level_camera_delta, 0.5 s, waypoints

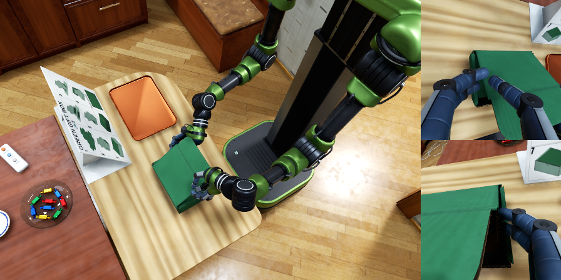R -54 1203 561, -63 61 -48, -55 8 83, 0, tips 0 2 141, 12 18 145, -12 17 146. L 23 1113 389, -52 85 7, -36 -30 88, 5, tips 0 5 146, 12 -11 147, -12 -22 146. Base. Camera 1319, 6 88 46, 100 -7 0

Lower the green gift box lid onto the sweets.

R500501500500500500500t500501500i500500501m500499500 L453539556504500494495t500488493i500513495m500510497 B500500500
